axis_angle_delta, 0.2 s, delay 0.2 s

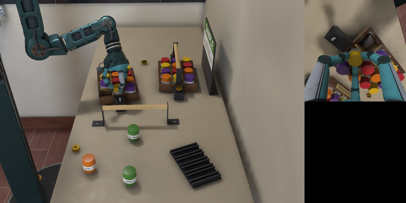R 334 -94 903, 0 1 -100, -1 100 1, 31, tips 0 -24 151, 21 12 152, -20 12 152. Base. Camera -4 -1166 1632, 34 74 -59, 91 -42 -1

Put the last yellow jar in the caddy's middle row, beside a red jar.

position: 0.0 0.0 0.3; rotation: -0.30 -0.63 0.72 0.1; gripper: 3.1; thumb: 0.0 -0.1 0.0; index: 0.1 0.0 0.0; middle: -0.1 0.0 0.0
base: 0.0 0.0 0.0
